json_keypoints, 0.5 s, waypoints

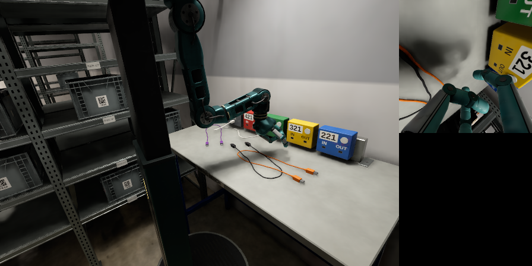R 434 -104 60, 49 -42 -77, 59 -49 64, 38, tips 0 30 107, 22 13 152, -22 13 153. Base. Camera -216 -687 479, 37 85 -38, 90 -43 -10
{"arm": {"points": [375.3, -54.2, 152.3, 417.3, -89.8, 41.8, 451.2, -118.3, 79.0], "thumb": [0.0, 30.1, 106.6], "index": [22.3, 12.9, 152.3], "middle": [-22.4, 12.9, 152.8]}, "base": [0.0, 0.0, 0.000]}

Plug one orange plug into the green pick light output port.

{"arm": {"points": [396.4, -154.7, 139.5, 407.6, -208.4, 28.8, 417.5, -252.1, 66.4], "thumb": [0.0, 30.0, 106.7], "index": [22.7, 13.4, 152.0], "middle": [-22.3, 12.9, 152.8]}}
